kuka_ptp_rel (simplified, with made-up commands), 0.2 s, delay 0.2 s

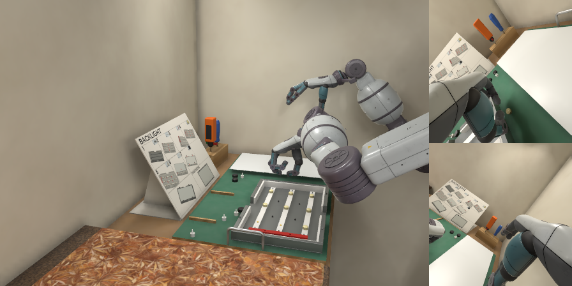R joints 18 31 29 124 46 -82 -6, 585 -484 274, 37 3 -93, 92 8 38, 119, tips 21 -14 152, 30 130 154, 6 130 155. L joints 65 2 -78 89 16 -95 64, 629 -229 53, 2 20 -98, -99 15 1, 7, tips 24 -39 133, 26 -78 135, 8 -54 93. Torso joints 554. Base. Camera 444 1195 599, 30 -91 -28, -95 -31 -1

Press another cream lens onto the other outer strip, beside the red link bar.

R: PTP_REL {A1 -0.02, A2 0.00, A3 0.06, A4 -0.10, A5 0.07, A6 0.05, A7 -0.08}
L: PTP_REL {A1 -0.07, A2 -0.10, A3 0.05, A4 -0.14, A5 -0.03, A6 -0.04, A7 0.13}
L: GRIP(7.2)
